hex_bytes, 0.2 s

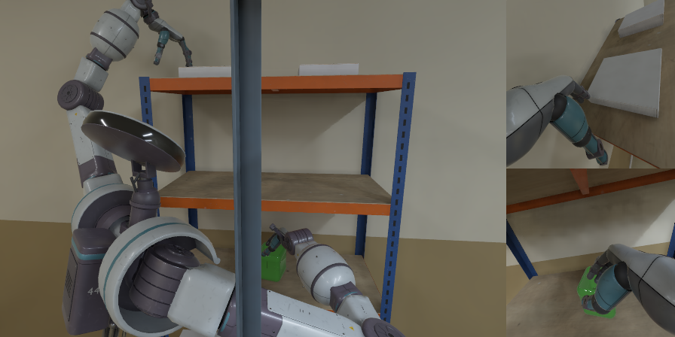R 59 594 1160, -59 71 38, 40 -16 90, 40, tips 21 27 153, 30 88 154, 5 89 154. L -330 -173 1310, 0 100 0, -79 0 -62, 119, tips 21 14 152, 30 -130 154, 6 -130 154. Camera 1705, 0 21 98, 100 1 0

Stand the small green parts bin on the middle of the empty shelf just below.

84A79C746765870797A8C8008008008008008008008008008027FF800800800801000800800800800800800800800800
